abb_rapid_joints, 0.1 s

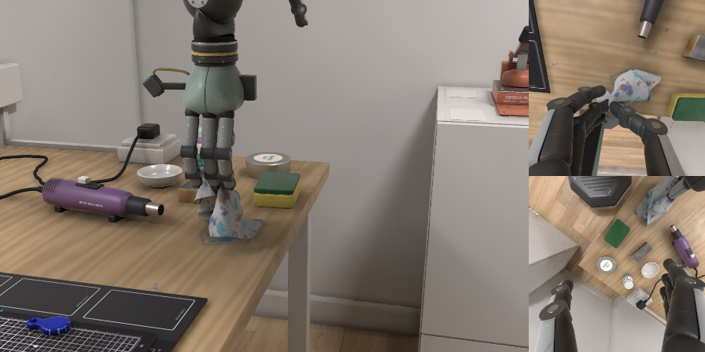R joints 103 -14 -118 65 -67 24 80, 549 110 289, 0 0 -100, 0 100 0, 126, tips 0 -75 145, 23 74 147, 0 74 147, -23 74 147. L joints 81 53 -121 115 -56 -20 -76, 383 275 105, 0 0 -100, 73 -69 0, 0, tips 0 0 140, 23 -25 146, 0 -14 149, -23 -24 146. Torso joints 856. Camera -371 639 366, 82 -48 -31, -50 -86 -1
T_ROB_R: MoveAbsJ [103.3,-13.5,-117.8,64.9,-66.8,24.5,80.2], vmax, fine, tool0;
T_ROB_R: g_MoveTo 126.1;
T_ROB_R: Set_thumb [0.0,-75.3,145.1];
T_ROB_R: Set_index [23.0,73.6,146.7];
T_ROB_R: Set_middle [0.0,73.6,146.7];
T_ROB_R: Set_ring [-23.0,73.6,146.7];
T_ROB_L: MoveAbsJ [80.9,53.2,-120.9,114.8,-56.3,-20.3,-76.4], vmax, fine, tool0;
T_ROB_L: g_MoveTo 0.0;
T_ROB_L: Set_thumb [0.0,-0.4,140.3];
T_ROB_L: Set_index [23.0,-24.6,146.4];
T_ROB_L: Set_middle [0.0,-14.1,149.2];
T_ROB_L: Set_ring [-23.0,-23.8,146.4];
Set_torso [856.1];

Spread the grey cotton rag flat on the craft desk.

T_ROB_L: MoveAbsJ [79.9,55.4,-121.8,115.3,-54.7,-21.5,-78.5], vmax, fine, tool0;
T_ROB_L: Set_thumb [0.0,-11.9,132.8];
T_ROB_L: Set_index [23.0,-24.9,146.5];
T_ROB_L: Set_middle [0.0,4.4,141.6];
T_ROB_L: Set_ring [-23.0,-23.5,146.2];
